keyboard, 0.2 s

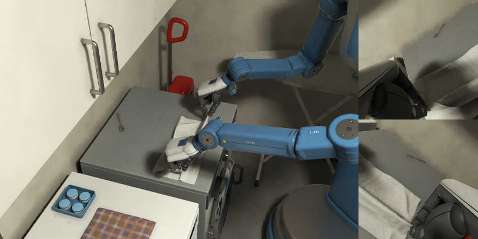R 132 1123 1403, 1 100 0, -96 1 28, 0, tips 21 55 177, 24 73 178, 9 64 89, -14 61 79, -31 60 72. L 9 1122 1057, 2 100 8, 95 0 -30, 0, tips 21 -56 177, 23 -74 179, 9 -64 89, -14 -61 79, -31 -60 72. Camera 2044, 0 64 77, 100 0 0

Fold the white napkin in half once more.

R> d7 f2 s2 k2 l5 L> d10 f1 s3 k1 e1 l5
